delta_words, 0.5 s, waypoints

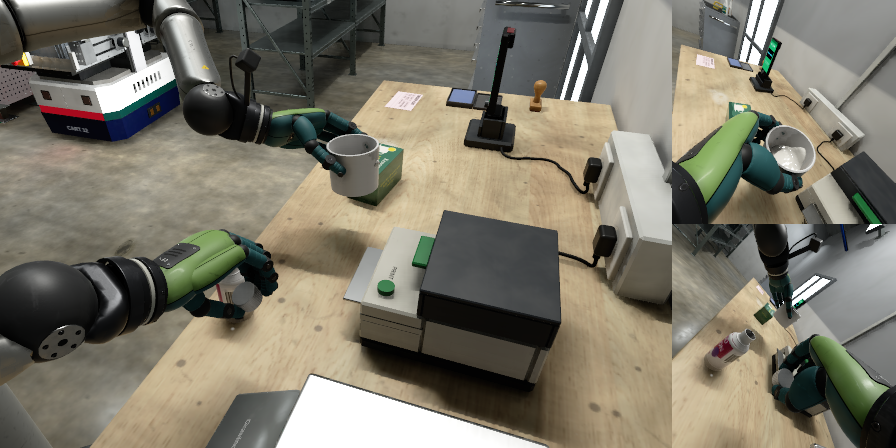R -111 379 380, 41 87 26, 38 -42 82, 22, tips 15 29 124, 17 65 125, 4 66 125, -12 60 121, -27 62 109. L 19 341 639, 76 47 -46, -52 0 -85, 70, tips 15 -8 125, 21 -92 126, 4 -92 126, -12 -90 122, -27 -93 108. Camera 502, -1 59 81, 100 1 0

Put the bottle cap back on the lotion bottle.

R left 33 up 39 near 8 tipnear 13 ccw 22 tipleft 11 close 15t504540480i503473489m501488495l500501500 L right 111 down 6 away 24 ccw 24 close 15t502460492i499529498m500509500r500503500l500499500
